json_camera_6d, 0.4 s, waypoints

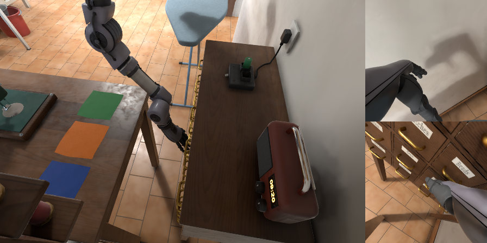R -68 87 923, -36 54 76, 92 32 22, 29, tips 56 104 74, 30 144 97, 5 152 104, -20 145 98, -44 120 88. L 325 -714 1006, -2 57 82, -99 -14 7, 96, tips 15 12 123, 26 -105 124, 5 -106 125, -16 -106 122, -40 -102 103. Base. Camera 1406, 2 -57 -82
{"right": {"position": [-0.068, 0.087, 0.923], "rotation": [0.125, -0.782, 0.611, 0.924, 0.315, 0.215], "gripper": 0.029, "thumb": [0.056, 0.104, 0.074], "index": [0.030, 0.144, 0.097], "middle": [0.005, 0.152, 0.104], "ring": [-0.020, 0.145, 0.098], "little": [-0.044, 0.120, 0.088]}, "left": {"position": [0.325, -0.714, 1.006], "rotation": [-0.153, 0.809, -0.568, -0.988, -0.139, 0.069], "gripper": 0.096, "thumb": [0.015, 0.012, 0.123], "index": [0.026, -0.105, 0.124], "middle": [0.005, -0.106, 0.125], "ring": [-0.016, -0.106, 0.122], "little": [-0.040, -0.102, 0.103]}, "base": [0.000, 0.000, 0.000]}

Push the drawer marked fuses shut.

{"right": {"position": [-0.056, 0.089, 0.922], "rotation": [0.126, -0.782, 0.610, 0.927, 0.313, 0.209], "gripper": 0.030, "thumb": [0.056, 0.104, 0.074], "index": [0.030, 0.144, 0.097], "middle": [0.005, 0.157, 0.096], "ring": [-0.020, 0.145, 0.098], "little": [-0.044, 0.122, 0.085]}, "left": {"position": [0.326, -0.714, 1.006], "rotation": [-0.153, 0.809, -0.568, -0.988, -0.138, 0.069], "gripper": 0.096, "thumb": [0.015, 0.012, 0.123], "index": [0.026, -0.105, 0.124], "middle": [0.005, -0.106, 0.125], "ring": [-0.016, -0.106, 0.122], "little": [-0.040, -0.102, 0.103]}, "base": [0.000, 0.000, 0.000]}
